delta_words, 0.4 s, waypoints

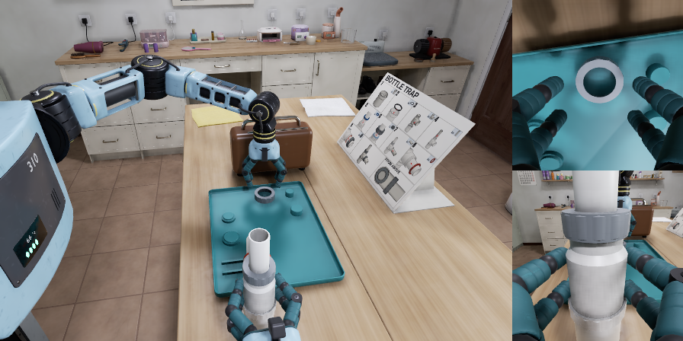R 4 468 342, -17 0 99, 99 1 17, 46, tips 19 -32 131, 19 31 131, -19 31 131, -19 -32 131. L 20 539 765, 0 100 0, 100 0 1, 62, tips 19 39 131, 19 -39 131, -19 -39 131, -19 39 131. Base. Camera 608, 0 55 83, 100 1 0

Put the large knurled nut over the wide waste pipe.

R right 0 tipaway 0 close 15t500522495i500466486m500466486r500535487 L right 3 down 49 away 1 tipaway 0 open 1t500500500i500500500m500500500r500500500 B500500500
